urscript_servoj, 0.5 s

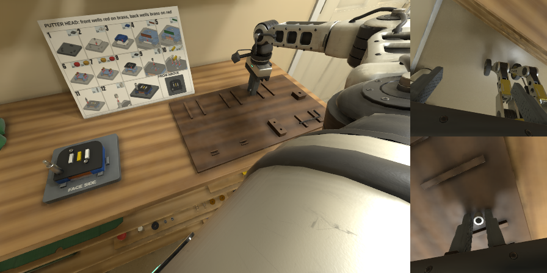R joints 69 83 -83 73 -89 77 -69, 377 -583 23, 0 0 -100, 86 -52 0, 20. L joints 105 83 -81 124 -74 109 -140, 310 342 224, 0 0 -100, -7 -100 0, 110. Torso joints 413. Base. Head -44 51. Camera 95 -52 430, 46 -43 -78, -69 -72 0
servoj([1.2086, 1.4414, -1.4431, 1.2736, -1.5460, 1.3373, -1.1999]) # right
rq_move(208) # right
servoj([1.8356, 1.4515, -1.4081, 2.1692, -1.2944, 1.9025, -2.4440]) # left
rq_move(0) # left
set_torso([0.413])
set_base([0.000, 0.000, 0.0000])
set_head([-0.7622, 0.8899])

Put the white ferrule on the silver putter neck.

servoj([1.2228, 1.4490, -1.4297, 1.2831, -1.5517, 1.3647, -1.1971]) # right
rq_move(255) # right
set_base([0.000, 0.000, -0.0003])
set_head([-0.7592, 0.8887])
